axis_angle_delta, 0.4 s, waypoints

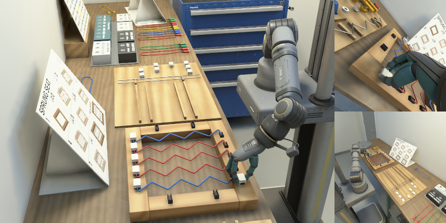R 336 514 52, 4 0 -100, 100 -4 4, 14, tips 12 26 104, 20 52 106, 5 53 105. Base. Camera 621 1302 743, -10 -86 -51, -99 12 -2

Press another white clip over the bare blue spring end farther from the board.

position: 0.0 0.0 -0.5; gripper: 0.0; thumb: 0.2 1.8 -0.7; index: -0.2 -1.0 -0.4; middle: 0.0 -0.9 -0.4
